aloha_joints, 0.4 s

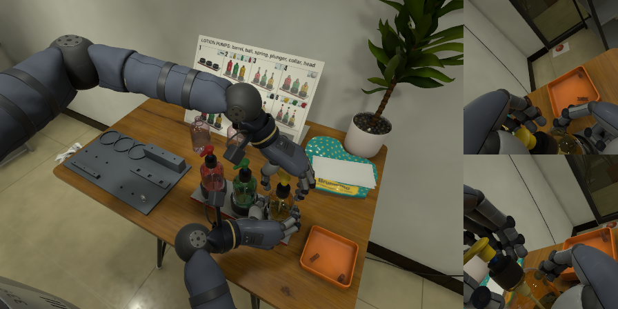R joints 10 3 -53 106 -65 -95 149, 506 -69 83, 94 7 -34, 8 -100 0, 53, tips 16 12 124, 23 81 125, 7 81 125, -10 43 56, -22 42 50. L joints 92 20 -100 93 94 -45 -4, 510 -68 141, -1 0 -100, -26 97 1, 52, tips 15 -13 124, 22 -80 125, 4 -80 125, -13 -80 121, -27 -83 109. Torso joints 624. Base. Camera 174 -165 604, 57 39 -72, 56 -83 -1
[1.612, 0.355, -1.737, 1.621, 1.647, -0.779, -0.066, 0.54, 0.015, -0.013, 0.124, 0.022, -0.080, 0.125, 0.004, -0.080, 0.125, -0.013, -0.080, 0.121, -0.027, -0.083, 0.109, 0.175, 0.048, -0.924, 1.850, -1.131, -1.664, 2.596, 0.55, 0.016, 0.012, 0.124, 0.023, 0.081, 0.125, 0.007, 0.081, 0.125, -0.010, 0.043, 0.056, -0.022, 0.042, 0.050, 0.624, 0.000, 0.000, 0.000]

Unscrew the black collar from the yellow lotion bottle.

[1.480, 0.217, -1.554, 1.260, 2.043, -1.194, -1.068, 0.54, 0.015, -0.012, 0.124, 0.022, -0.080, 0.125, 0.004, -0.080, 0.125, -0.013, -0.080, 0.121, -0.027, -0.083, 0.109, 0.173, 0.049, -0.923, 1.845, -1.131, -1.660, 2.605, 0.40, 0.020, 0.056, 0.110, 0.022, 0.057, 0.121, 0.006, 0.060, 0.120, -0.010, 0.043, 0.055, -0.021, 0.042, 0.050, 0.626, 0.000, 0.000, 0.000]
